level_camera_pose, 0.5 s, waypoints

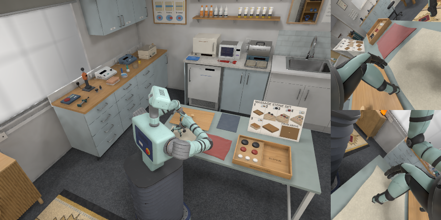R 24 1189 1318, 0 100 -1, -90 0 43, 64, tips 13 1 105, 18 78 106, 4 77 105. L 107 1188 1494, 0 100 0, -90 0 43, 64, tips 13 -1 105, 18 -78 105, 3 -78 105. Base. Camera 1296, -4 57 82, 100 6 0
R506797579500600499410500543064t500500500i500500500m500500500 L527797624500600500410500543064t500500500i500500500m500500500 B500500500

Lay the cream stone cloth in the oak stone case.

R506820579500600500409500542064t500499500 L527820624500600500410500543065t500501500
